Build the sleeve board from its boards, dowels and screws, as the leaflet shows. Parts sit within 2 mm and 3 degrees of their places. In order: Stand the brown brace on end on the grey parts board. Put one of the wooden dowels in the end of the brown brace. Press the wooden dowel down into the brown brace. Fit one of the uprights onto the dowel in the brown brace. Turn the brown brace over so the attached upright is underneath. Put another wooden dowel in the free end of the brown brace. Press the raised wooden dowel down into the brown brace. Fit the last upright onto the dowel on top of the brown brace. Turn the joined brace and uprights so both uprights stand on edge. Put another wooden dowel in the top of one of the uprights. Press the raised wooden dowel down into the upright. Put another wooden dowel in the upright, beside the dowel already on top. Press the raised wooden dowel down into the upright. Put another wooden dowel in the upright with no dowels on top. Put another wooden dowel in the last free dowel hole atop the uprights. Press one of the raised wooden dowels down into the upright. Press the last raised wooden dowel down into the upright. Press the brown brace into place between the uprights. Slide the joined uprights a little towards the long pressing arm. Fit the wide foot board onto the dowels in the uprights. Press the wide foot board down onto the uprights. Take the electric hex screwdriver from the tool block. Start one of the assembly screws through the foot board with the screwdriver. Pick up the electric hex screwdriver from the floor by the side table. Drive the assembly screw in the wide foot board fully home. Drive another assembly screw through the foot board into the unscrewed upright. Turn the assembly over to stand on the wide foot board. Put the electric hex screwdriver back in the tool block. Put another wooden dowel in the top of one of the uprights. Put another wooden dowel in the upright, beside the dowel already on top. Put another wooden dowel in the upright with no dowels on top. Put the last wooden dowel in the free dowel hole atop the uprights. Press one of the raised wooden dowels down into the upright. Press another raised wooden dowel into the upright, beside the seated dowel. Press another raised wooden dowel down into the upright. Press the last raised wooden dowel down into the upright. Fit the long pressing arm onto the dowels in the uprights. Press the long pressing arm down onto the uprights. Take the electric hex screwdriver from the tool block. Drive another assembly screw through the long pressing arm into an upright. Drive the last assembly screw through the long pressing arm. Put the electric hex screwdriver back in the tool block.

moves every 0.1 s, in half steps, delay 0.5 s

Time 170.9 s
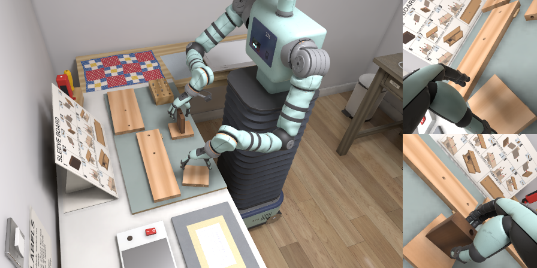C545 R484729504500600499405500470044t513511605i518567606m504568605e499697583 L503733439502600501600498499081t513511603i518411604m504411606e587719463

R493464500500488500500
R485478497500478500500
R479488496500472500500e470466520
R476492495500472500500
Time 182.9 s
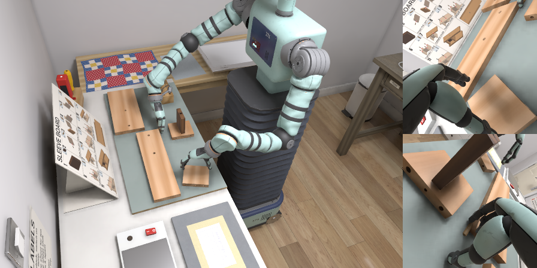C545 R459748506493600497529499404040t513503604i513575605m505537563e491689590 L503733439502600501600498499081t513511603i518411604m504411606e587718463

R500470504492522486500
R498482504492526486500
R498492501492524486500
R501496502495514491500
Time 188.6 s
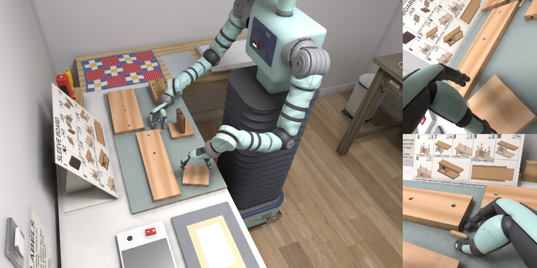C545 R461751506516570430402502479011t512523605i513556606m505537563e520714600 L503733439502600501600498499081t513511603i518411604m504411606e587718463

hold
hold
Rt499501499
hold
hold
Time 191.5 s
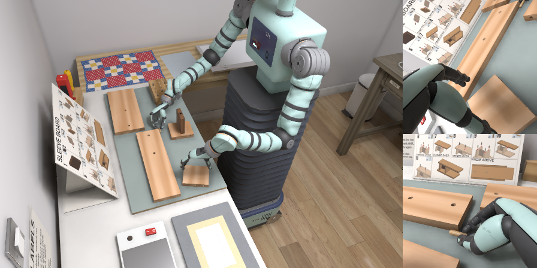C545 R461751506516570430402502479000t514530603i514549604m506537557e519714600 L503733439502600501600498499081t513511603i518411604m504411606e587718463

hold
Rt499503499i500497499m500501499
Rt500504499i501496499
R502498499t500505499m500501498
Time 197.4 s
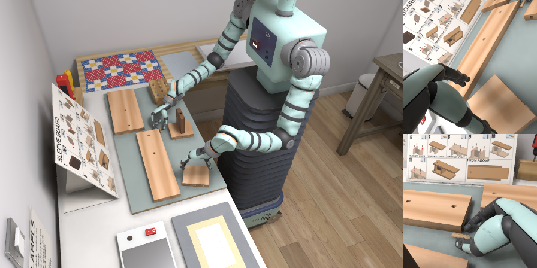C545 R462751505511569429401502487007t513525604i513554605m506537562e525717597 L503733439502600501600498499081t513511603i518411604m504411606e587718463

hold
Ri500501500
hold
Rt499502500i500498500
Rt499505500i500495500
hold
Rt499506500i500494500
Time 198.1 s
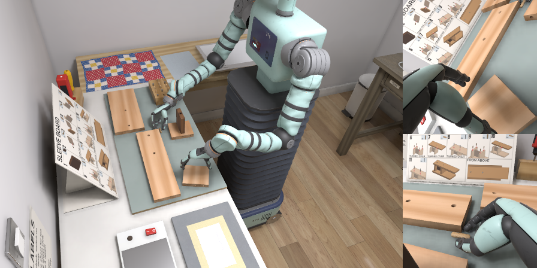C545 R462751505511569429401502487007t514526605i513554605m506537562e525716597 L503733439502600501600498499081t513511603i518411604m504411606e587718463

R502502499t499507499i501493499
Rt499506499i501492499
R504500500t499506499i501491499
Rt499503499i500497499
Rt500505498i501494497m500500499
R503502501t500509496i502490495m500500497
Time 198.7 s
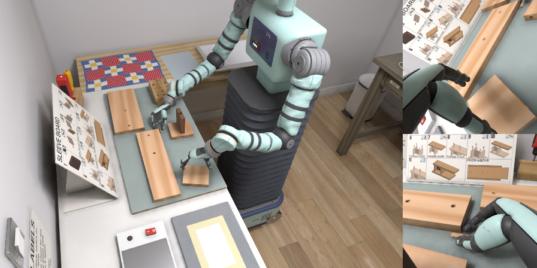C545 R461751505511569429401502487002t513530605i513552606m506537562e525716597 L502733439502600501600498499081t513511603i518411604m504411606e587718463

Rt501511496i502489495
Ri502490496m500500497
Rm500500497
Rt500509497
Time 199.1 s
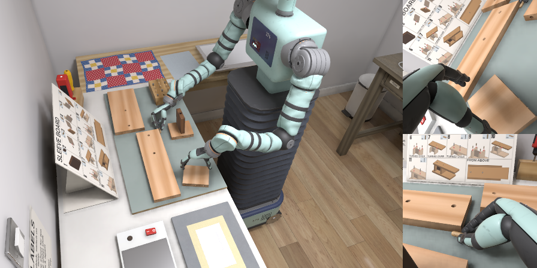C545 R462751505511569429401502487000t513533605i513547607m506537562e525717597 L503733439502600501600498499081t513511603i518411604m504411606e587718463

Rm500500497
hold
Rt500508497i501491497m500500497
Rt500506498i500493498
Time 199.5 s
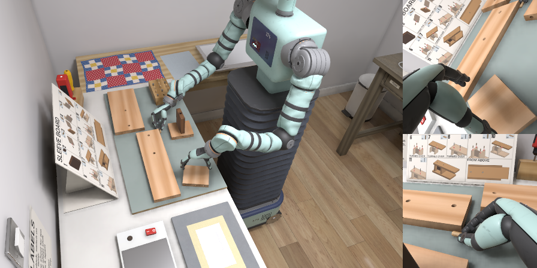C545 R462751504511569429401502487000t514534604i514547605m506537559e525717597 L503733439502600501600498499081t513511603i518411604m504411606e587718463

Rt500505498i500494498m500501498
Rt500504499i501495498m500501500
Rt500503499i501496498m500500501
Rt500502499i501497499m500499503
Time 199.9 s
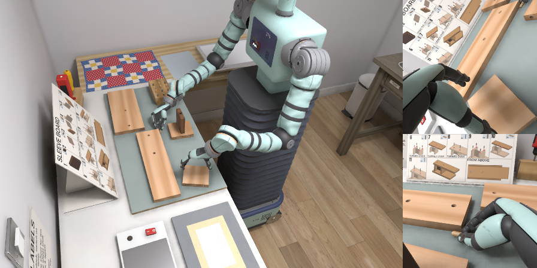C545 R462751505511569429401502487000t514534604i514547605m506537556e525717597 L503733439502600501600498499081t513511603i518411604m504411606e587718463

Ri500497499
Rm500500503
hold
hold
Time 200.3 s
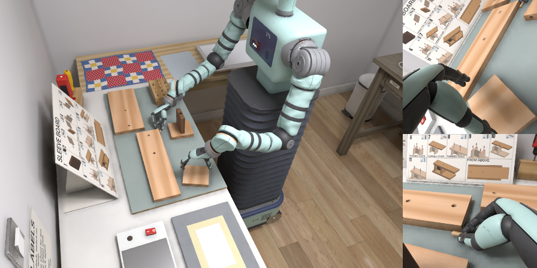C545 R462751505511569429401502487000t514533604i514547605m506538555e525717597 L503733439502600501600498499081t513511603i518411604m504411606e587718463

R501494502
R502490503
R502484503
R502478503t499502500
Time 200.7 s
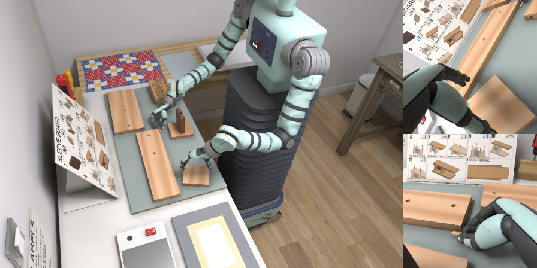C545 R462751504511569429401502487000t514533604i514548605m506537557e525717597 L503733439502600501600498499081t513511603i518411604m504411606e587718463

R501476502500498500500t499501500
R496478498500494500500
R501502502500502500500t499502501i500498501m499500504
hold
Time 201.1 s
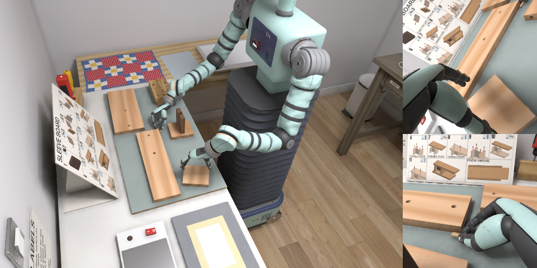C545 R462750505511569429401502487000t514534604i514545605m506537558e525717597 L502733439502600501600498499081t513511603i518411604m504411606e587718463

Rt500502500i501497500
Rt501504499i501495499m500500501
Rm500500499
Rt500505499i500495499m500500498
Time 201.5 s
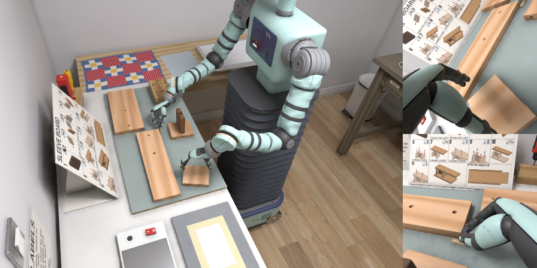C545 R461746505512570429401502485000t513534604i514545605m506537558e524716597 L503733439502600501600498499081t513511603i518411604m504411606e587718463

Rt500504499i500496499
hold
hold
hold
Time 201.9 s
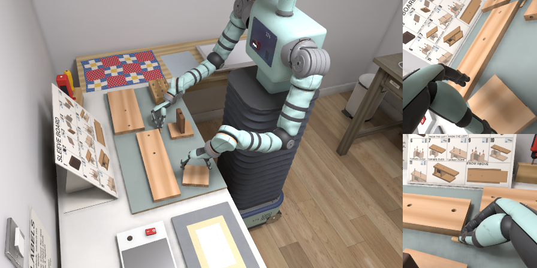C545 R462748505511570429401502487000t513535605i514544606m505537562e525717597 L503733439502600501600498499081t513511603i518411604m504411606e587718463

Rm500500501
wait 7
Rt500501499i500499499
Rt500495500i499505500m500500501
Rt500491500i499510500
Rt500491499i499511500
hold
hold
Rt500499500
hold
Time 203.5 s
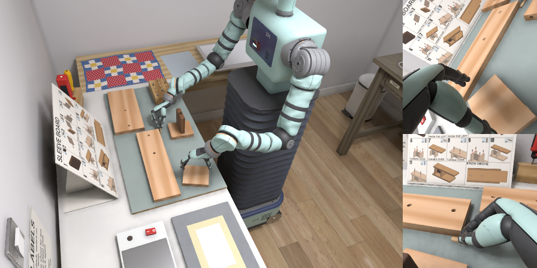C545 R462748505511570429401503487000t512531605i514546606m505537562e525717597 L503733439502600501600498499081t513511603i518411604m504411606e587718463

R503498501
R503500501
R501504502
R502506503
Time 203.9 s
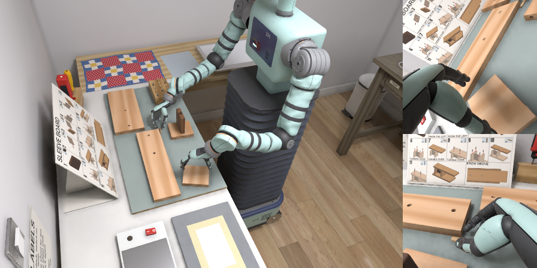C545 R462748505511570429401503487008t512525604i513554605m505537562e525717597 L503733439502600501600498499081t513511603i518411604m504411606e587718463

R502506503
R503506501
R503504501
R501502502
R501500502
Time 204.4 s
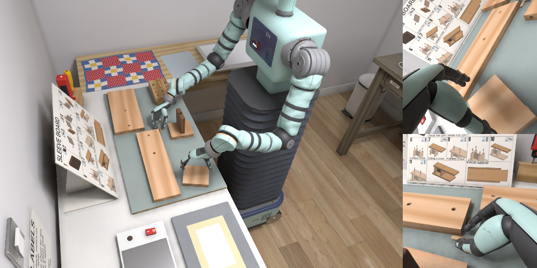C545 R462749505511570429401503487008t512525604i513554605m505537562e525717597 L503733439502600501600498499081t513511603i518411604m504411606e587718463

hold
hold
Rt500505500i500495500
hold
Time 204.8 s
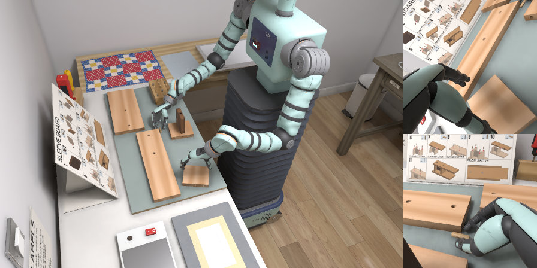C545 R462751505511570429401503487008t512525604i513554605m505537562e525717597 L503733439502600501600498499081t513511603i518411604m504411606e587718463

Rt500505500i500494500
Rt500505500i501494500
Rt500504500i501494500
Rt500504500i501494499
R501498502t500501500i500497499
R501500502t501504498i501495498m500500499
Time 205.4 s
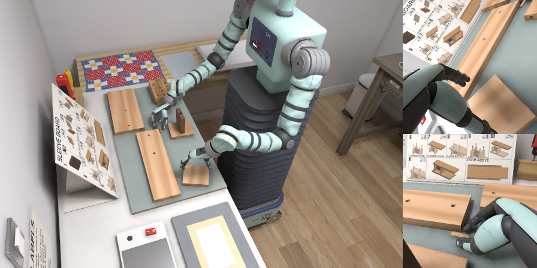C545 R462751505511570429401503487002t513529604i513549606m505537562e525717597 L503733439502600501600498499081t513511603i518411604m504411606e587718463

Rm500500497
R503500501t500507498i501494499
Rt500508498i501494498
Ri501492498m500500497
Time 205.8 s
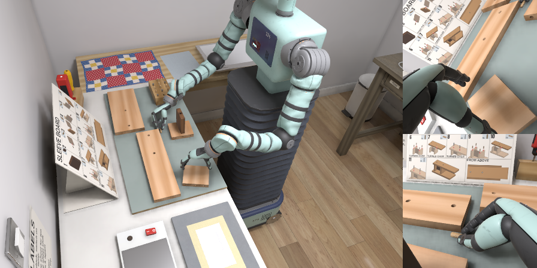C545 R462751505511570429401503487000t513531605i514545606m505537562e525717597 L503733439502600501600498499081t513511603i518411604m504411606e587718463

R501500502i501492497
hold
Rm501500498
Ri501494498
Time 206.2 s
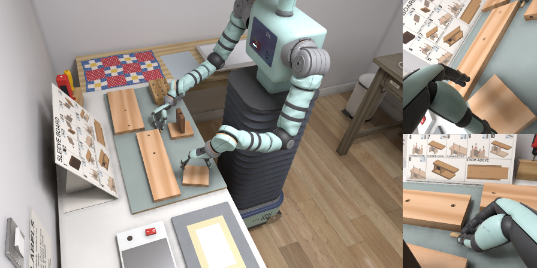C545 R462751505511570429401502487000t513532604i514545606m505537559e525717597 L503733439502600501600498499081t513511603i518411604m504411606e587718463

hold
hold
hold
hold
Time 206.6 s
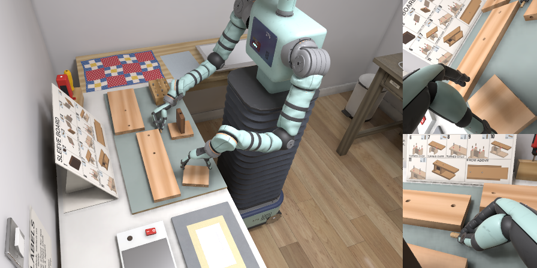C545 R462751505511569429401502487000t513533604i514543605m505537557e525717597 L503733439502600501600498499081t513511603i518411604m504411606e587718463

R501500502500498500500
R500498504t500506498m500500499
R500498507503496501500i500495498
R497500511505492501500t499505498
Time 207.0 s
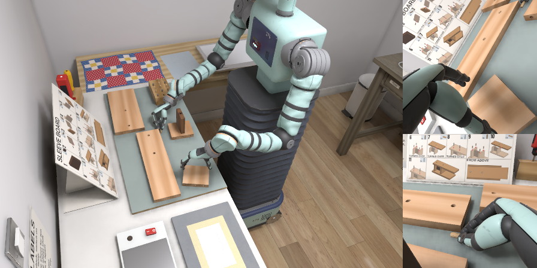C545 R462751505511570429401502487000t513533604i515544606m506537556e525717597 L503733439502600501600498499081t513511603i518411604m504411606e587718463

R496500516508488502500t499503499m500500501
R493498520508488502500
R493498520508486502500
R492496518509484504500i501498499
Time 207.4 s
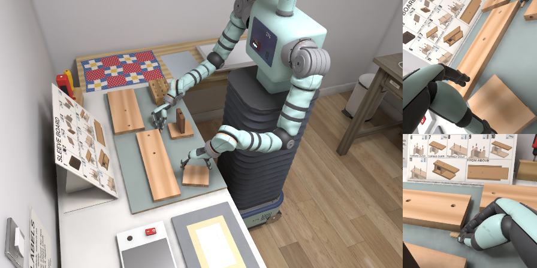C545 R462750505512570429401502486000t514534604i515542605m506537555e524716598 L503733439502600501600498499081t513511603i518411604m504411606e587718463

R493494516509482504500i500498499m500500501
R493494511510478506500
R493498509510476506500
R493498509510478506500
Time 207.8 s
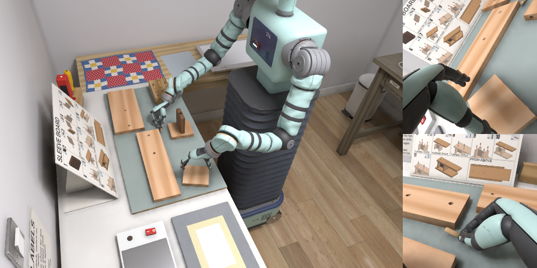C545 R461751509516574435403502478000t513535604i514541605m506537556e518713603 L503733439502600501600498499081t513511603i518411604m504411606e587718463

R493496509507482505500
R497498506504490502500
R501498502
hold
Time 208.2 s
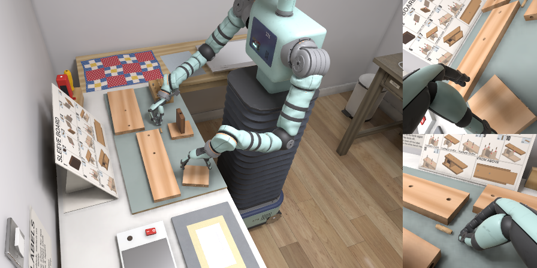C545 R458751512523580445408500461000t513535604i514542604m506537557e510707606 L503733439502600501600498499081t513511603i518411604m504411606e587718463

hold
R503494501501498502500t499499500i500500501m500500501
R502490499500494504500t499489501i499511502m499500503
R500484500501488506500t499477501i498524501m499500505
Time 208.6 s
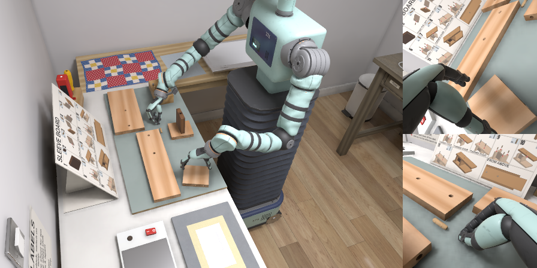C545 R457751513526583450411500454000t514535604i514542605m506537557e506704607 L502733439502600501600498499081t513511603i518411604m504411606e587718463

R501480502503484505500t500474501i499528500
R503474501503478510500t500480500m500499503
R502470499504474511500m500500501
R504478495504472511500m500500501
R506488494505470513500
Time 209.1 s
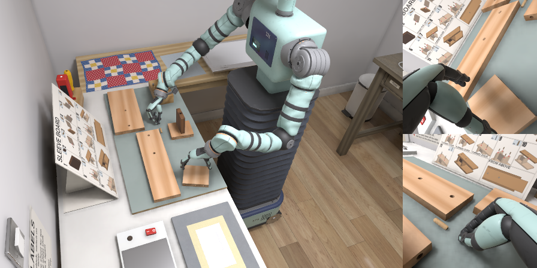C545 R457750513526583451413498451000t513530604i514547606m505537558e505703608 L502733439502600501600498499081t513511603i518411604m504411606e587718463

R508492493505470513500
R507492491505470513500
R508494493507470512500
R509492492507470512500
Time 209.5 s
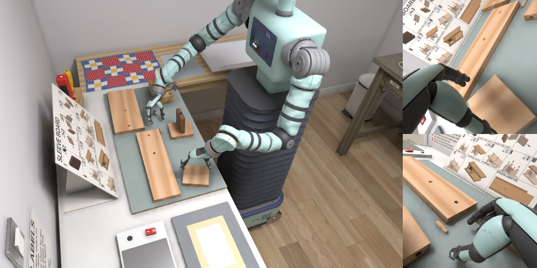C545 R457745513527587458423493436034t513508605i513571606m505537562e499698608 L502733439502600501600498499081t513511603i518411604m504411606e587718463

R509492492505470513500
R508492493505470513500
R506494494505470513500
R508494493505470513500
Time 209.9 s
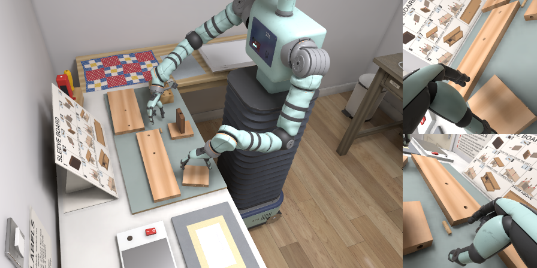C545 R457743511526591469441489420035t513506605i513572605m505537562e495694606 L502733439502600501600498499081t513511603i518411604m504411606e587718463

R508492490505470513500
R508492490507470512500
R508494493507472512500
R509494495505470513500
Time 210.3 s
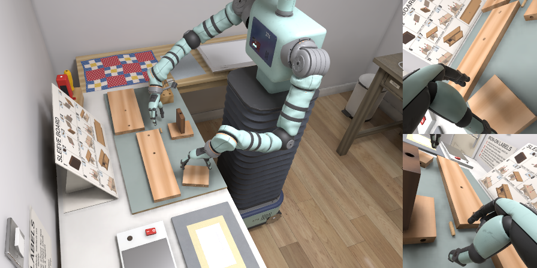C545 R459742510523595479463489408035t513506605i513572605m505537563e493692602 L503733439502600501600498499081t513511603i518411604m504411606e587718463

R509494495505470513500
R509492492505472513500
R509496492505472513500
R508498490506472510500
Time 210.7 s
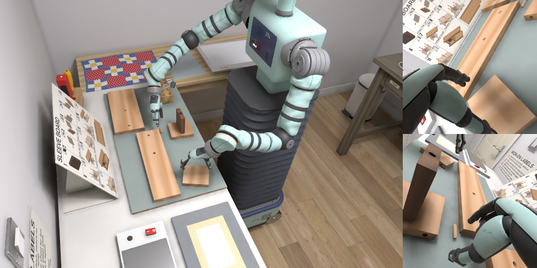C545 R460741507517598489489491401035t513506605i513572605m505537563e491689597 L502733439502600501600498499081t513511603i518411604m504411606e587718463

R507502489505476509500
R507502489503482510500
R506500494502488508500
R503500498502492503500
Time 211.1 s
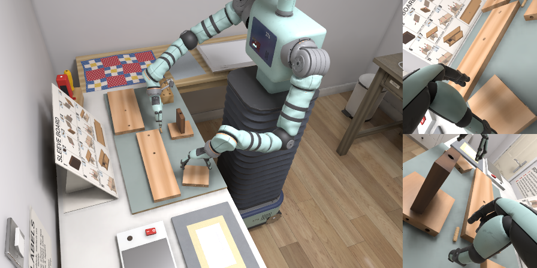C545 R461741505509599495510494401035t513506605i513572605m505537563e490687592 L503733439502600501600498499081t513511603i518411604m504411606e587718463

hold
hold
hold
R503496501i500501500
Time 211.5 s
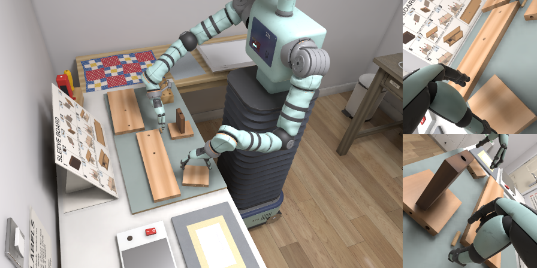C545 R462742503502600499527499404035t513506605i513572605m505537563e490686587 L502733439502600501600498499081t513511603i518411604m504411606e587718463

Rt500496500i501505500m500500509
Rt500490500i503512500m499510527
Rt500485499i504514499m498535540
Rt500486499i504512499m499547534
Rm500543517
Rm500524502
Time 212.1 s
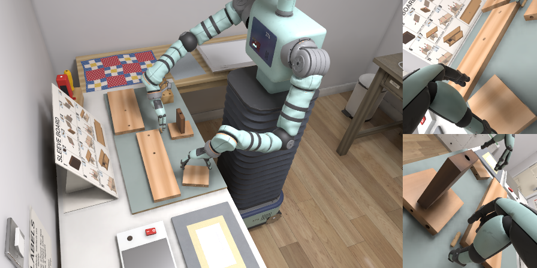C545 R462742502502600500529499404036t513506605i513572605m505537563e490686586 L503733439502600501600498499081t513511603i518411604m504411606e587718463

Rm500511499
Rm500505499
Rt500505501i500496501m500498500
R501498502t500513501i500490501m500491500
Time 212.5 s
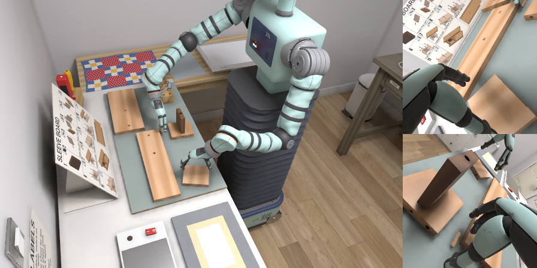C545 R462742502502600500529499404075t513492604i517587605m503572605e490686586 L503733439502600501600498499081t513511603i518411604m504411606e587718463

R501500502t500517501i500486501m500488500
R501502502t500514501i500488500m500488500
R502504503t500506500i500496500m500490500
R504504502t500503500i500496500m500495500
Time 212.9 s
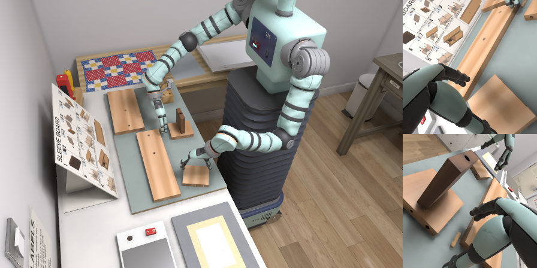C545 R462742502502600500529499404081t513490603i518589604m503589605e490686586 L503733439502600501600498499081t513511603i518411604m504411606e587718463

R503504501t500502500i500499500m500501500
R501504502t500505500i500497500m500501500
R501506502t500501500i500498500m500498500
R503504501t500503500m500497500
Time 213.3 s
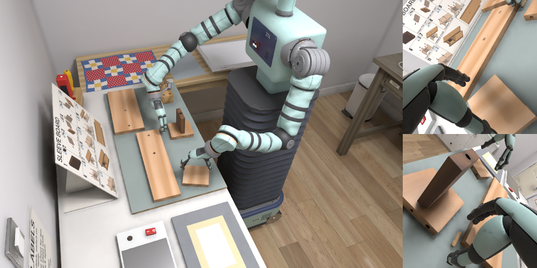C545 R462743502502600500529499404055t513506605i518574605m504574605e490687586 L503733439502600501600498499081t513511603i518411604m504411606e587718463

R504502502t500498500
hold
hold
hold
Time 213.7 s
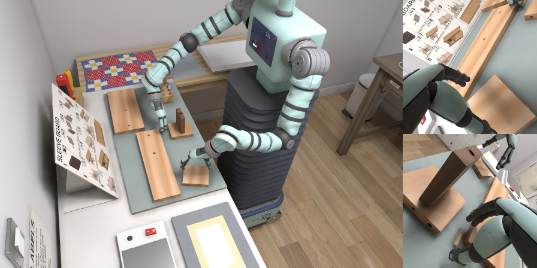C545 R462745502502600500529499404050t513510604i518572605m504573605e491687585 L503733439502600501600498499081t513511603i518411604m504411606e587718463

hold
R503500501
R503502501
R501504502
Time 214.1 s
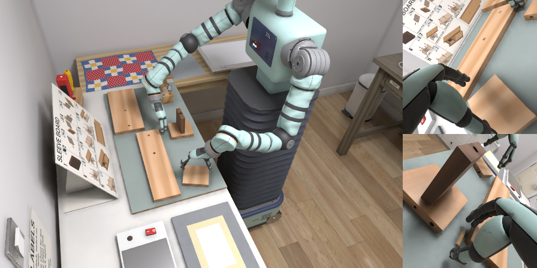C545 R462745502502600500529499404050t513508604i518571605m504571605e491688585 L503733439502600501600498499081t513511603i518411604m504411606e587718463

R501506502
R501508502
R502508503
R501504506
R499502510
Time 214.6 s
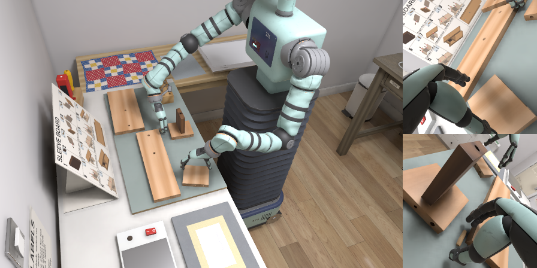C545 R462747502502600500529499404051t513508604i518571605m504571605e491688585 L503733439502600501600498499081t513511603i518411604m504411606e587718463

R497500511
R497498511
R497498511
R498498513
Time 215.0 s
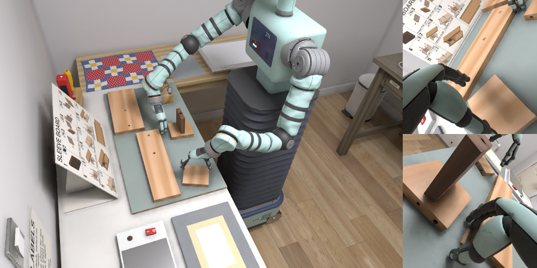C545 R462749503502600500529499404051t513508604i518571605m504571605e492689585 L503733439502600501600498499081t513511603i518411604m504411606e587718463

R498496513
R498496513
R498498513
R498498513
